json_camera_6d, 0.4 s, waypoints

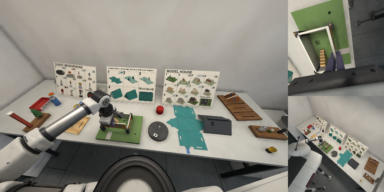R -191 171 588, 1 71 70, -10 70 -71, 5. Base. Camera 651, 0 -71 -70
{"arm": {"position": [-0.191, 0.171, 0.588], "rotation": [0.995, 0.067, -0.080, -0.104, 0.699, -0.708], "gripper": 0.005}, "base": [0.000, 0.000, 0.000]}

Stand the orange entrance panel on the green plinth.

{"arm": {"position": [-0.191, 0.196, 0.612], "rotation": [0.995, 0.067, -0.080, -0.104, 0.699, -0.708], "gripper": 0.000}, "base": [0.000, 0.000, 0.000]}
